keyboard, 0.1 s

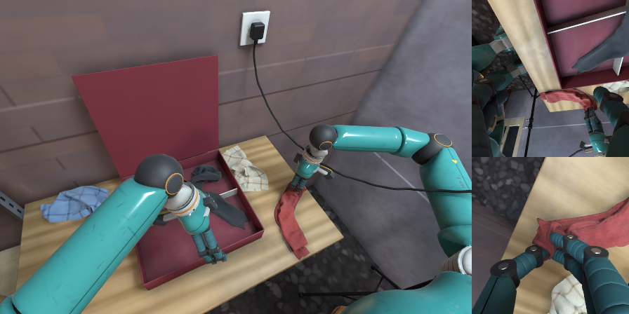R 273 656 456, -1 100 0, -54 0 -84, 0, tips 0 -7 147, 12 6 148, -12 7 148. L -6 515 220, 37 93 5, -14 0 99, 110, tips 0 64 146, 12 -63 147, -12 -63 147. Base. Camera 1447, 6 75 65, 100 -8 0

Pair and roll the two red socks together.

R> a1 r3 s2 i2 l1
